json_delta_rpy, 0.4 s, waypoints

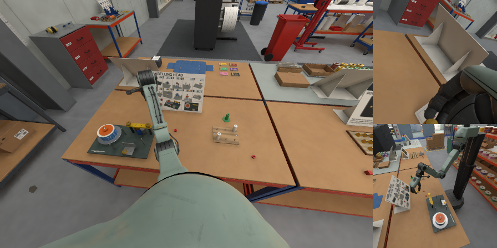R 688 330 231, 4 1 -100, 87 49 4, 21, tips 20 35 149, 31 75 150, 8 76 149, -13 52 67. Base. Head 7 52. Camera 105 10 769, 61 8 -79, 12 -99 0

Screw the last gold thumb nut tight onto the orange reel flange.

{"arm": {"position": {"x": -76.5, "y": 129.9, "z": -24.4}, "rotation": {"roll": 0.4, "pitch": 0.0, "yaw": 8.8}, "grip": 0.06, "thumb": {"thumb_x": 1.0, "thumb_y": 13.1, "thumb_z": -3.2}, "index": {"index_x": -1.4, "index_y": -6.6, "index_z": -1.8}, "middle": {"middle_x": -0.2, "middle_y": -5.6, "middle_z": -2.0}, "ring": {"ring_x": 0.0, "ring_y": 0.1, "ring_z": 0.0}}, "base": {"forward": -0.1, "left": 0.0, "turn_left": 0.0}}
